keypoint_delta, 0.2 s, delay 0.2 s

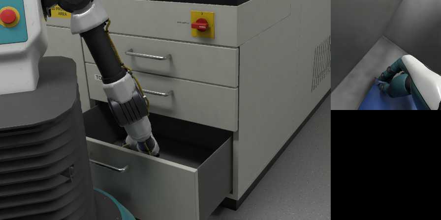R -243 883 1364, -10 99 -9, -86 -4 50, 2, tips 15 36 125, 25 52 126, 7 53 127, -10 41 66, -21 39 59. Camera 1030, -2 41 91, 100 6 0

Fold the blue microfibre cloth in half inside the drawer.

R504503497497499503505500498t502523492i496489495m499491494r500500495l501500497
